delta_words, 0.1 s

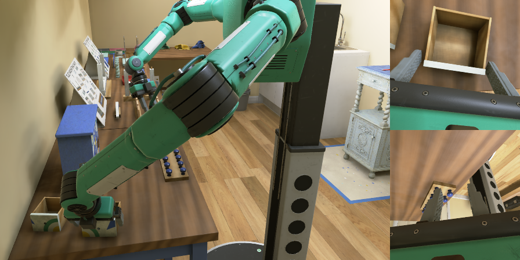R -186 492 1398, 37 86 -34, 67 1 74, 41. L -254 581 747, -2 83 56, 100 0 3, 107. Base. Camera 625, 0 39 92, 100 -1 0

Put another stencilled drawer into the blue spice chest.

R right 0 L down 7 away 1 tipaway 0 B500500500
